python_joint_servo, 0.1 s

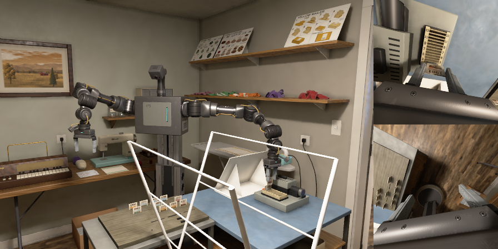R joints 113 27 -118 88 -73 21 150, 579 -255 1146, 0 0 -100, 0 -100 0, 110. L joints 92 101 -120 70 -62 13 -66, 194 778 958, 6 -5 -100, 79 -61 8, 49. Torso joints 872. Base. Camera 1836 760 1502, -94 -30 -14, -30 95 0
right.servo_j([1.967, 0.469, -2.061, 1.543, -1.277, 0.360, 2.611])
right.gripper.move(0.110)
left.servo_j([1.605, 1.760, -2.093, 1.224, -1.076, 0.225, -1.152])
left.gripper.move(0.049)
torso.move(0.872)
base.move(0.000, 0.000, 0.000)

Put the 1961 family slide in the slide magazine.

right.servo_j([1.965, 0.467, -2.062, 1.540, -1.277, 0.360, 2.610])
left.servo_j([1.632, 1.738, -2.237, 1.197, -0.964, 0.268, -1.133])
left.gripper.move(0.045)
